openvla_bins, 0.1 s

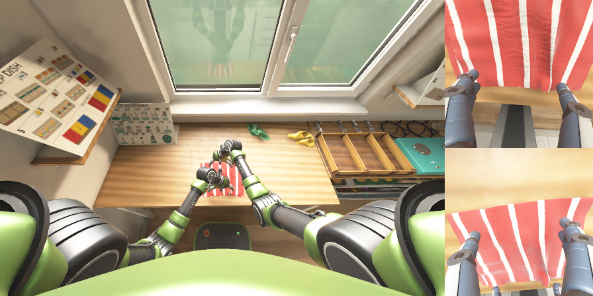R -11 112 972, 2 52 85, 100 0 -2, 126, tips 0 -75 146, 12 74 147, -12 74 146. L -8 246 885, -2 53 85, 100 1 1, 126, tips 0 74 146, 12 -73 147, -12 -73 147. Base. Head 0 58. Camera 1708, 0 -53 -85

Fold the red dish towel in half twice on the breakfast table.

130 128 127 128 128 128 255 128 129 128 128 126 128 128 126 128 127 128 128 128 128 128 255 128 127 128 128 130 128 128 130 128 128 128 128 128 128
